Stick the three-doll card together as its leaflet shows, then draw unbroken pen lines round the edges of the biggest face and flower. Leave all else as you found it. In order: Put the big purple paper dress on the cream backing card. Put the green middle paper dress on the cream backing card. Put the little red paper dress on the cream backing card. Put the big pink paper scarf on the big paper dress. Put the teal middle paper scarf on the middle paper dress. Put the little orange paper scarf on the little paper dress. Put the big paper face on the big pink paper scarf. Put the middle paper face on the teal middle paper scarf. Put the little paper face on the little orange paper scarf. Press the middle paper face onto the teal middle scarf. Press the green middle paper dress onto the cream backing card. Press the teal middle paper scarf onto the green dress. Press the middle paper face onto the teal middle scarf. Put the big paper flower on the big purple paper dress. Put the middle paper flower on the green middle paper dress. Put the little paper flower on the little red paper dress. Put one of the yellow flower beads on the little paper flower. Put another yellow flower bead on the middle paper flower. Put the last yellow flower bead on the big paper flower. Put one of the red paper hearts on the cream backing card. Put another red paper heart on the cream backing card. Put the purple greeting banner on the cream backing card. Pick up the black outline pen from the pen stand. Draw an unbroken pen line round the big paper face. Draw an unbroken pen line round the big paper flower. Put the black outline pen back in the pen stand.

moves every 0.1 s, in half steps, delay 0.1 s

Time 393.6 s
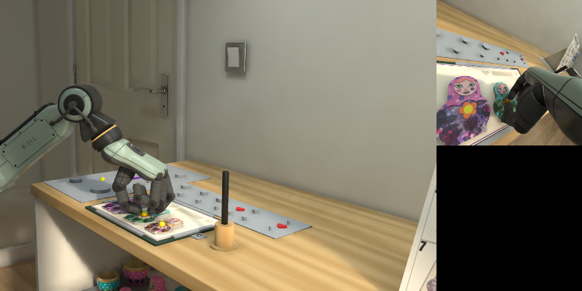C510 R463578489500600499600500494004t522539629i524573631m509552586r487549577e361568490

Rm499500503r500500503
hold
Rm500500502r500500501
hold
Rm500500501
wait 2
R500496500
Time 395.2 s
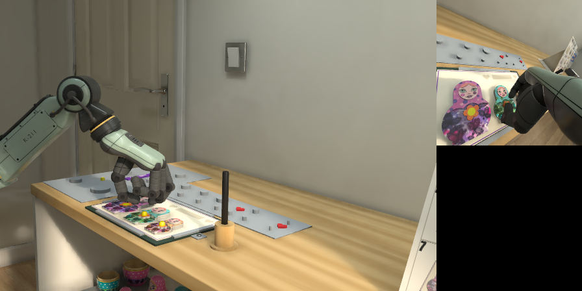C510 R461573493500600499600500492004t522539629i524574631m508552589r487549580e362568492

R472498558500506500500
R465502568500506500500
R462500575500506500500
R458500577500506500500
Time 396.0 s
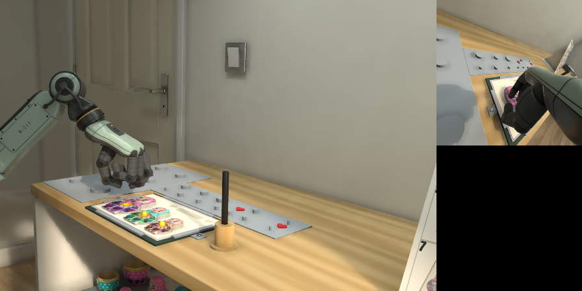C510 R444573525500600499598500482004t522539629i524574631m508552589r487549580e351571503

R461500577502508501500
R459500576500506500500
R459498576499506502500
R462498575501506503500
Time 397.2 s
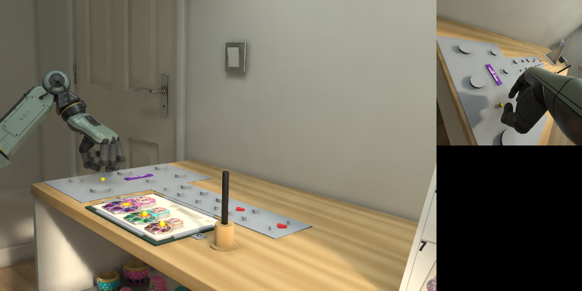C510 R422577568500600499595500468004t522539629i524574631m508552589r487549580e346568520

R499516502
R500508500
hold
hold
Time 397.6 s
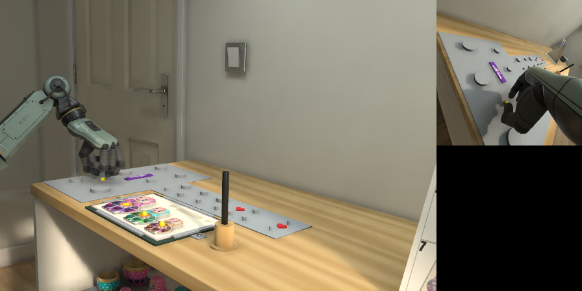C510 R421579569500600499595500468004t522539629i524574631m508552589r487549580e346569519

R501502498
hold
R500504500
R501508503
R499510502
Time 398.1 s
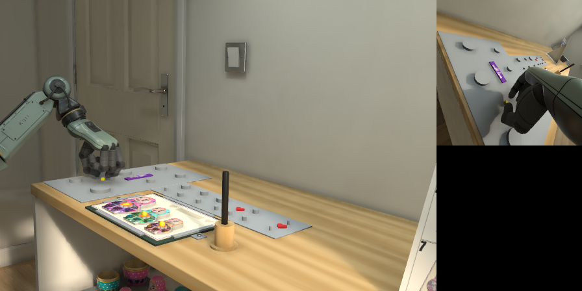C510 R422580569500600499595500468004t522539629i524574631m508552589r487549580e345569519

R500508500
R500506500
hold
hold
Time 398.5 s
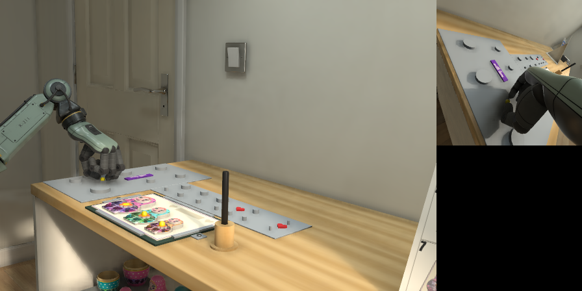C510 R422581569500600499595500468004t522539629i524574631m508552589r487549580e345569518

hold
Rt500503500i501496500
Rt500505500i501494500
hold
Rt500504500i500494500
Rt500499500i500497500
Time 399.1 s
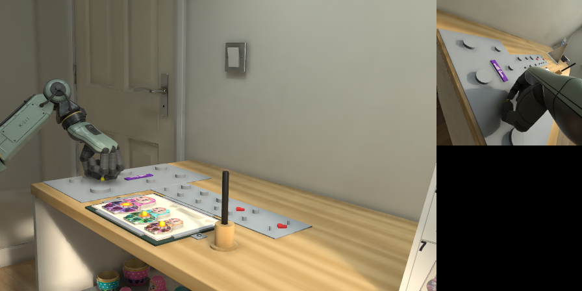C510 R422581569500600499595500468000t522543629i525569631m508552589r487549580e345569518

Rt500500498i500498498m500500499r500500499
Rt501503497i501496497m500500496r500500496
Rt501503498
Rt501504499i501496498m500500496r500500496
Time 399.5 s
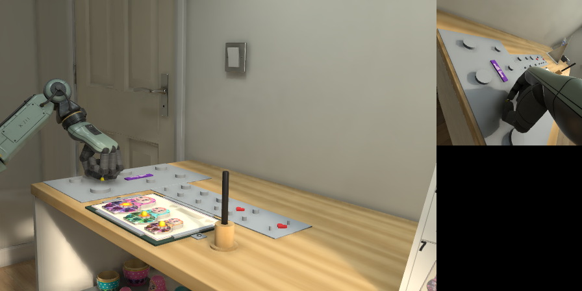C510 R422581569500600499595500468000t522543628i525568631m508552586r487549576e345569518

Rm500500496r500500497
Rm500500496r500500497
Rm500500496r500501497
hold
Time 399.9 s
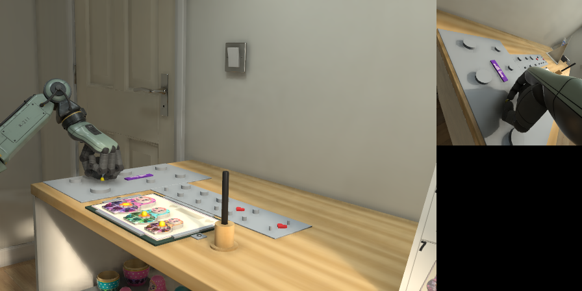C510 R422581569500600499595500468000t522543629i525568631m508552581r487549572e345569518

R499498502m500501497r500501497
R499494502
R500490500
R501490498
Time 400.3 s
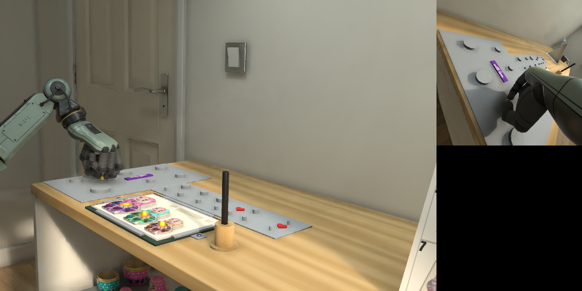C510 R422580569500600499595500468000t523543629i525567631m508553578r487550570e345569519

R501486498
R498480499
R503478495
R509480482
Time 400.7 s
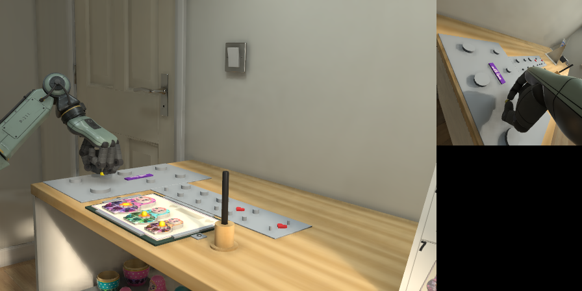C510 R422576568500600499595500468000t523543629i525567631m508553578r487550569e346568520

R517486466500498500500
R524494451500494500500
R529498441500494500500
R530500434500494500500
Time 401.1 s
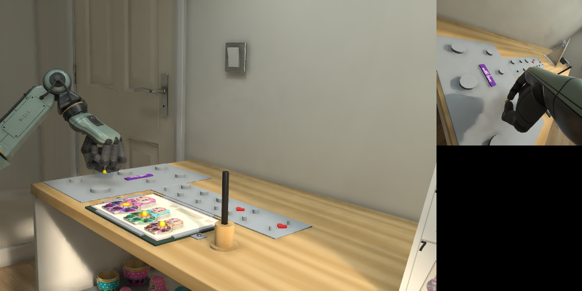C510 R427574558500600499596500471000t523543629i525567631m508553578r487550569e347569515

R531500431500494500500
R533500427498494499500
R534502425498492499500
R533500427500492500500
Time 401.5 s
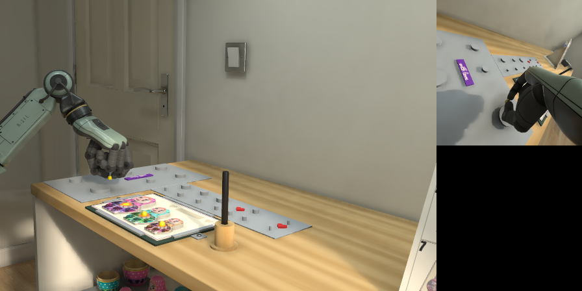C510 R434574542499600499597500477000t523543629i525567631m508553578r487550569e348571508

R533498427500494500500
R534496430499494497500
R534498430499494497500
R532500429500494500500
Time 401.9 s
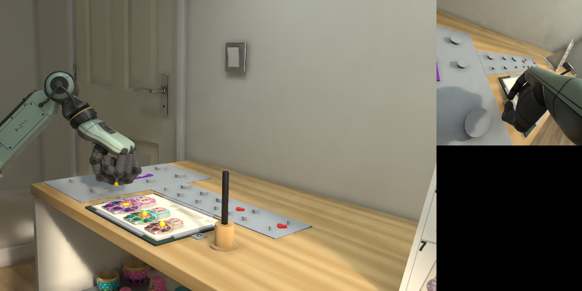C510 R442574526500600499598500482000t523543629i525567631m508553578r487550569e349571503

R529500432500494500500
R526498437498494499500
R522498446498496499500
R518500453500496500500
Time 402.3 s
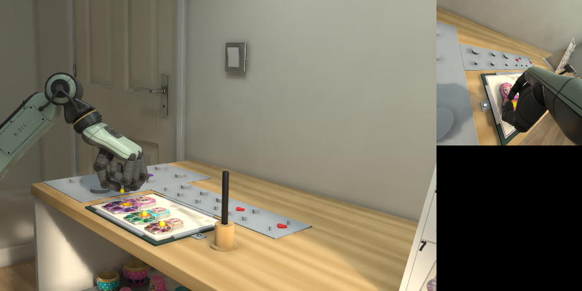C510 R447574512499600499599501486000t523543629i525567631m508553578r487550569e352571498

R515504465
R511510477499498497500
R507512486
R503510495
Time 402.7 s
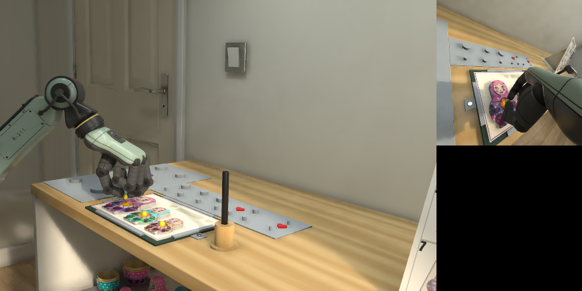C510 R450576506500600499599500488000t523543629i525567631m508553578r487550569e352571496

R500508500
R499508502
hold
hold
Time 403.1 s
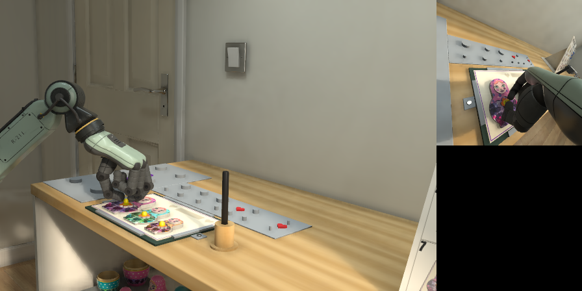C510 R450577506500600499599500488000t523543629i525567631m508553578r487550569e351571496

R500500500
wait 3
R500502500
hold
R500502500
hold
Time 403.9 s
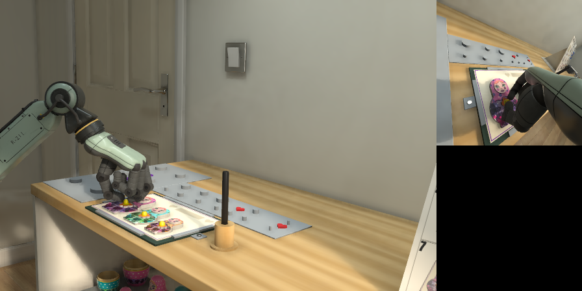C510 R450578506500600499599500488000t523543629i525567631m508553578r487550569e351571496

hold
hold
R500502500
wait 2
R500502500
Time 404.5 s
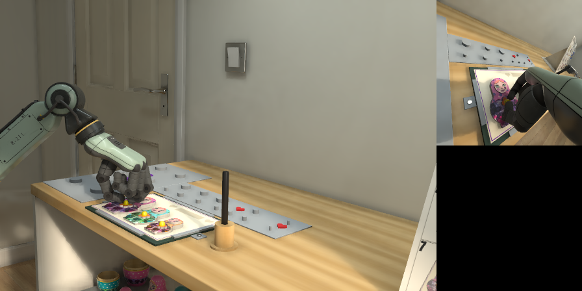C510 R450578506500600499599500488000t523543629i525567631m508553578r487550569e350571496

hold
R500502500
hold
Rt500504497i500497499r500501500
R500504500
hold
R500504500
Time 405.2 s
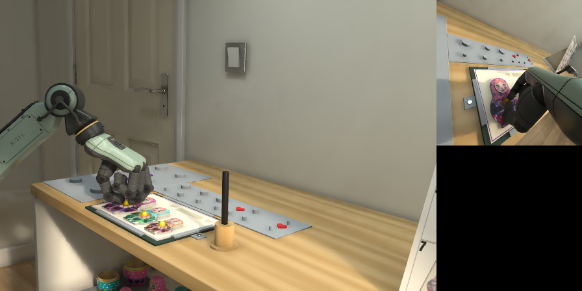C510 R450578506500600499599499488000t522543628i525567631m508553578r487551569e350571496

R500506500
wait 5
R500504500t500504499
R500502500i500498500m500500501r500500501
Rt500503499m500500502r500499502
R500500500m500500503r500499502
Rr500499502
R501498498t500502499m500499502r500500502
Rm500499502r500500502
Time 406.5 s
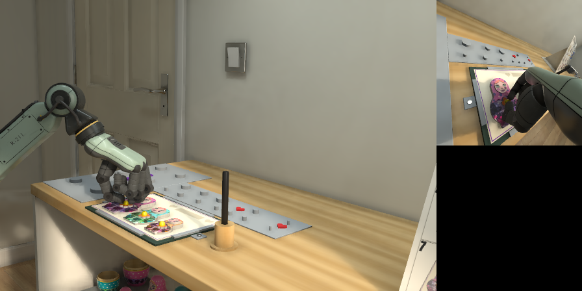C510 R450578506500600499599500488000t522543628i525567631m508553581r487550572e350571496

Rm500500502
Ri500499499m500500502r500499501
hold
Rr500500501
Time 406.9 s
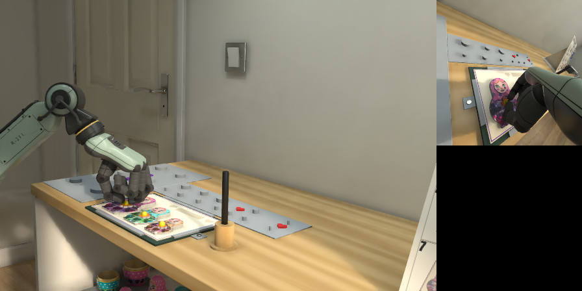C510 R450578506500600499599500488000t522543628i524567631m508552583r487549574e350571496

hold
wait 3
R499498502
hold
R500500500
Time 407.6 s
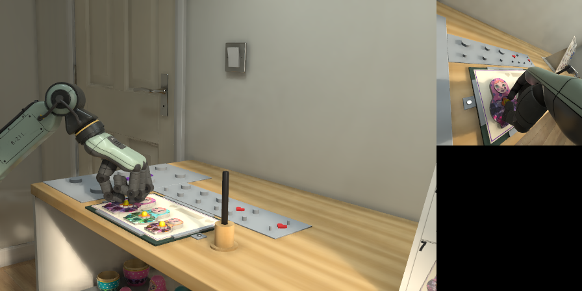C510 R450578506500600499599500488000t522543628i524567631m508552584r487549575e351571496

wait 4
R499502502
hold
R498502499
Rm500500501
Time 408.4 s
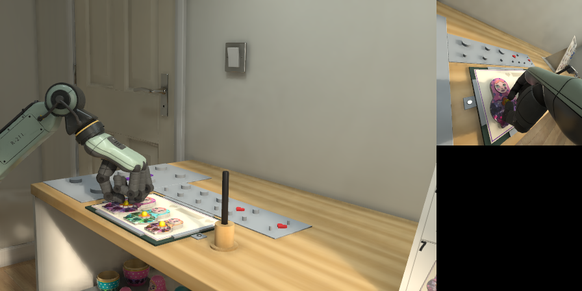C510 R450578506500600499599500488000t522543628i524567631m508552584r487549575e350571496

R500502500
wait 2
Rt500501500i500499500
Rt500501500i500499500
Rt500499500i500501500
hold
Rt500498500i500502500
hold
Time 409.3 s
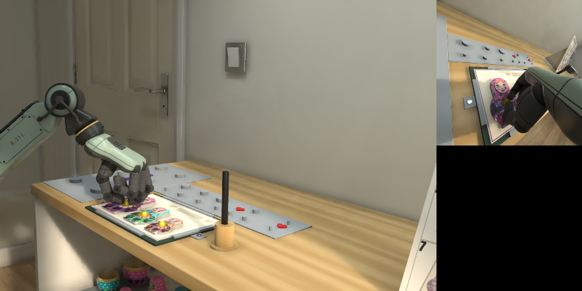C510 R450579506500600499599500488000t522542628i525569631m508552585r487549575e350571496

Rt500499500
Rt500501500i499502500m500500502r500499502
Rt500501500m500500503r500499504
hold
Rm500500503r500500503
hold
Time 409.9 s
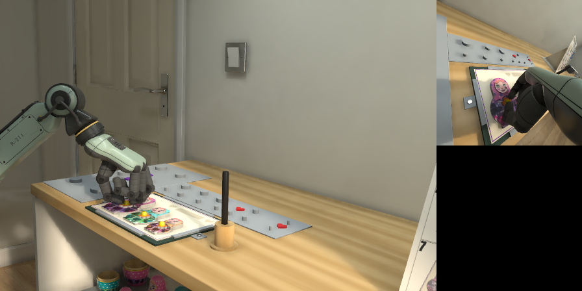C510 R450579506500600499599500488001t522542628i524571631m508552588r487548579e350571496

hold
R500498500
hold
R499498502
hold
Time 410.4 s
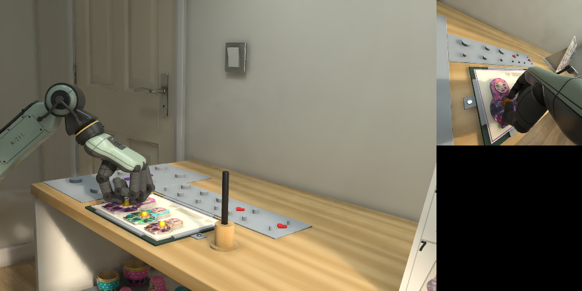C510 R450578506500600499599500488001t522542628i524571631m508552589r487548580e350571496

R501500503
hold
R500500500
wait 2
Rt500503500i500496500
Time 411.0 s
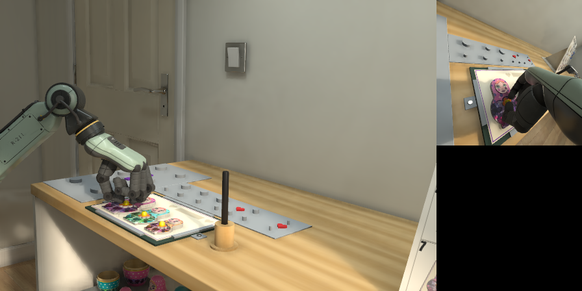C510 R450578507500600499599500488001t522542628i524571631m508552589r487548580e350571496

Rt500505500i500495500
Ri500495500
Rt500500499i500499499
Rt501502498i501497498m500500499r500500499
Rt501503497i501496497m500500496r500500496
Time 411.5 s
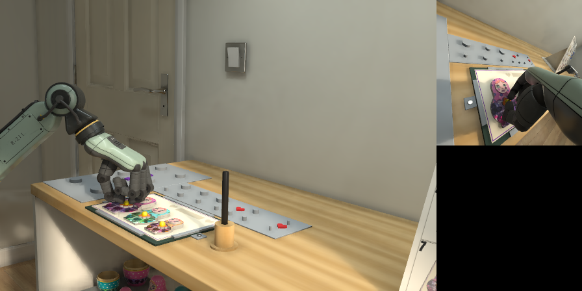C510 R450578507500600499599500488000t522544629i524568631m508552589r487548579e350571496

Rt501504498
Rm500500496r500500496
Rm500500496r500500497
Rm500500496r500500497
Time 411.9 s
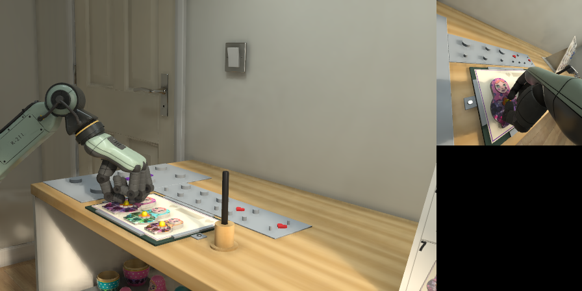C510 R450578507500600499599500488000t522543628i525568631m508552584r487549574e350571496

Rm500500496r500501497
hold
Rm500501497r500501497
R500502500
hold
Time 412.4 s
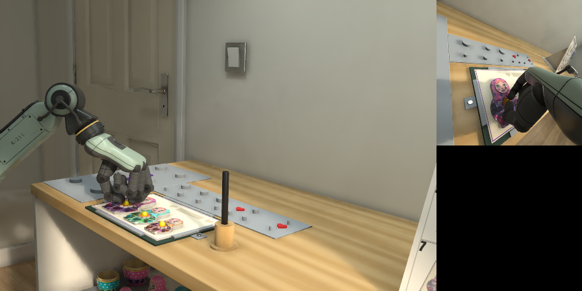C510 R450578507500600499599500488000t522543628i525568631m508553578r487550570e350571496

R500504500
hold
R499504502
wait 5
Rt501503499i501497500r500501500
R500502500i500498500m500500501r500501501
Rm500500502r500500502
R499500502m500500503
R499498502r500499502
R500498500t500502499m500500503r500499502
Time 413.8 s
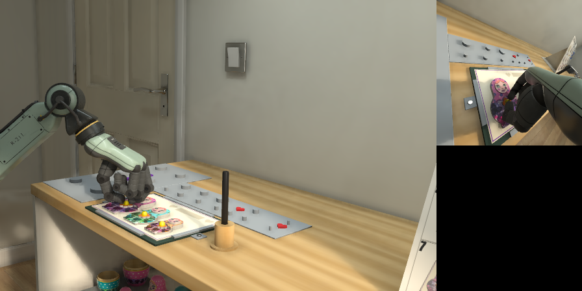C510 R450578507500600499599500488000t522544629i524568631m508553580r487550571e350571496

R500498500
Rr500500502
Rm500500501
Ri500499499
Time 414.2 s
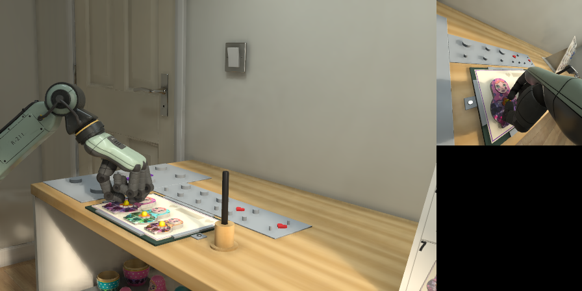C510 R450578507500600499599500488000t522544629i524568631m508553583r487549574e350571496

hold
hold
Rt501504498i501497498
Ri501496498m500500497r500501497
Rt501505498m500500496
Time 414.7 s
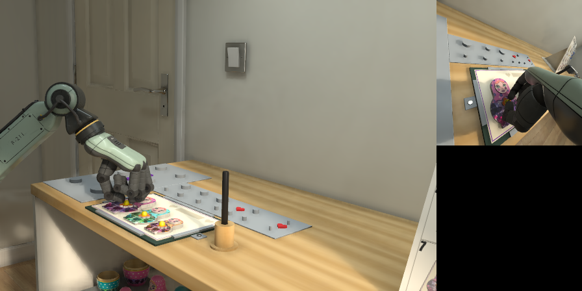C510 R450578507500600499599500488000t522544628i525568631m508553583r487550574e350571496

R498500499r500501497
Rm500500497r500501497
R498502499m500501497r500501497
R500504500
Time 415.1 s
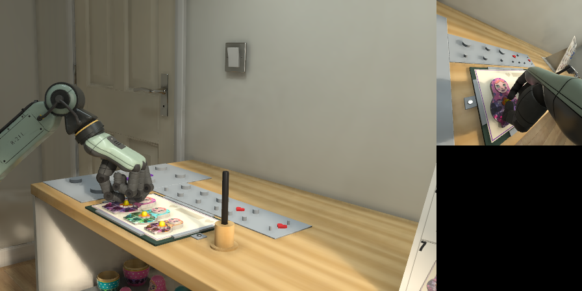C510 R450578506500600499599500488000t522544629i525568631m508553578r487551570e350571496

R500504500
R500504500
R500506500
hold
R500508500
hold
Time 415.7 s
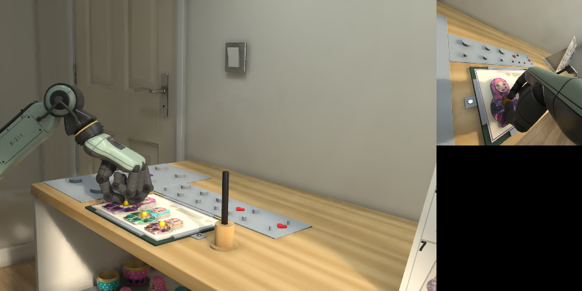C510 R450579506501600499599499488000t522544629i524568630m508554577r487552568e350571496

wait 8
R499506502t500504498i500497499
R499504502i500498500m500500501
Rt501503499m500499502r500499502
R500502500m500499503r500499503
R500500500m500499503r500499503
Rm500500503r500499503
R500500500t500502499m500500503
